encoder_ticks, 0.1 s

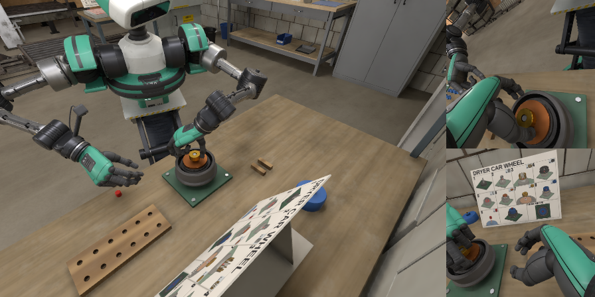R joints 77 75 -72 119 94 -33 49, 498 -128 994, -7 74 -67, 100 10 0, 28, tips 15 25 125, 23 68 126, 6 68 126, -10 41 66, -21 39 60. L joints 82 30 -63 85 108 -92 -64, 472 39 975, 0 0 -100, 49 87 0, 65, tips 15 -7 125, 24 -86 126, 6 -86 125, -10 -40 66, -22 -39 59. Torso joints 230. Base. Camera 986 -66 1471, -67 29 -68, 40 92 0
2919,2898,1226,3402,3119,1671,2606,28,15,25,125,23,68,126,6,68,126,-10,41,66,-21,39,60,2977,2391,1329,3020,3278,1004,1315,65,15,-7,125,24,-86,126,6,-86,125,-10,-40,66,-22,-39,59,230,0,0,2048

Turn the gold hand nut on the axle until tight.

2918,2899,1227,3402,3122,1672,2603,28,15,25,125,23,68,126,6,68,126,-10,41,66,-21,39,60,2978,2374,1325,3016,3260,1032,1356,56,15,-7,125,24,-86,126,6,-87,125,-10,-41,65,-21,-39,60,230,0,0,2048
